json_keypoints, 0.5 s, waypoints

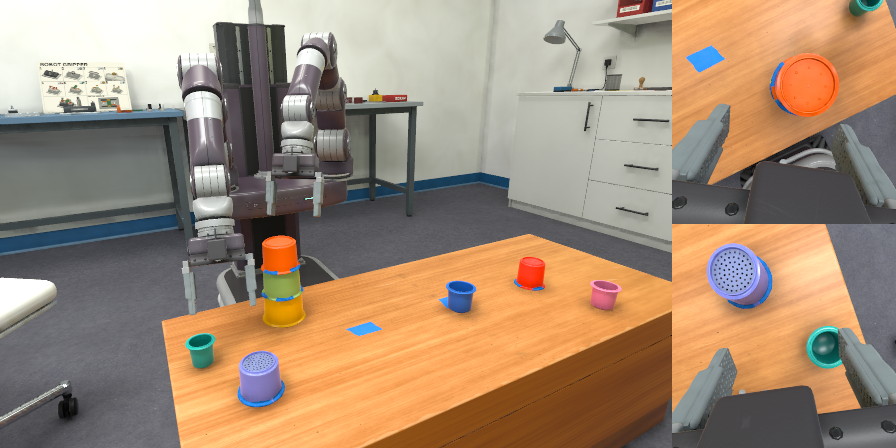R 574 -274 126, 39 -7 -92, -16 -99 0, 94. L 442 -84 241, 29 -20 -94, -58 -82 0, 94. Base. Camera 1261 -360 486, -86 40 -31, 42 90 -2
{"right": {"points": [527.7, -266.2, 235.8, 583.6, -218.1, 125.3, 565.4, -330.6, 125.8]}, "left": {"points": [408.0, -60.2, 353.1, 409.6, -130.7, 240.7, 475.0, -37.9, 240.7]}, "base": [0.0, 0.0, 0.000]}

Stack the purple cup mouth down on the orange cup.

{"right": {"points": [623.5, -242.9, 197.5, 669.8, -189.6, 84.9, 660.1, -303.2, 84.9]}, "left": {"points": [360.5, 55.8, 350.8, 376.1, -12.7, 238.0, 420.6, 92.3, 238.1]}, "base": [0.1, 0.0, 0.000]}
